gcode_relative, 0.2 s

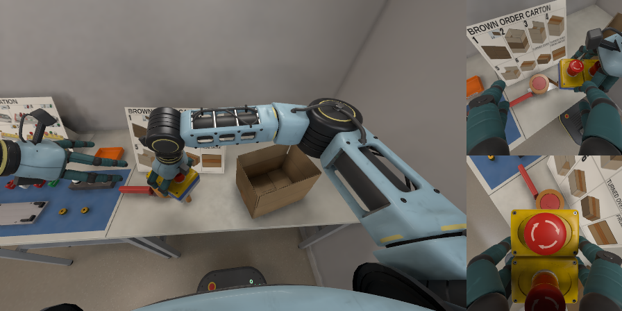R 404 152 1083, 18 25 -95, 81 -58 0, 85, tips 19 -49 131, 19 51 131, -19 51 131, -19 -50 132. L 400 294 1185, 53 -38 -76, -57 -82 1, 112, tips 18 66 131, 19 -66 131, -19 -66 131, -19 66 131. Base. Head -6 50. Camera 129 -4 1488, 64 -7 -77, -10 -99 0

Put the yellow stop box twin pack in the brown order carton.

T1 G91 G1 X4.5 Y-45.9 Z5.4 A0.2 B-0.1 C-4.7 S69.5
T2 G91 G1 X0.1 Y-0.4 Z0.1 A0.0 B0.0 C0.0 S111.6
